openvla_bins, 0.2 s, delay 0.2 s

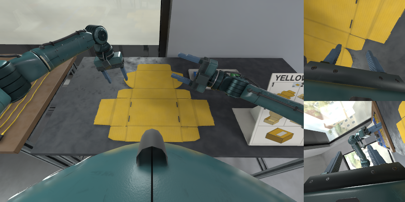R 95 -127 494, -91 -38 17, -21 76 62, 70. L -161 -104 640, 18 64 75, -98 15 11, 70. Base. Head 0 52. Camera 564, 0 -62 -78

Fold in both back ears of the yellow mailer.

133 125 150 71 135 159 162 128 128 129 129 128 130 162 128 128 128 128 128
